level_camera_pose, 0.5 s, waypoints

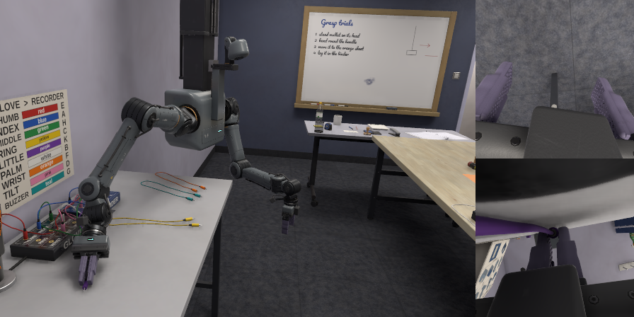R -382 617 852, 14 50 -86, 99 0 16, 11. L 286 822 1613, 0 100 0, -41 0 -91, 94. Base. Camera 1436, 1 29 96, 100 -5 0
R404654463514550414599500516011 L571705653500600500459500409094 B500500500

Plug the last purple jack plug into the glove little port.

R392626478512588454597500525000
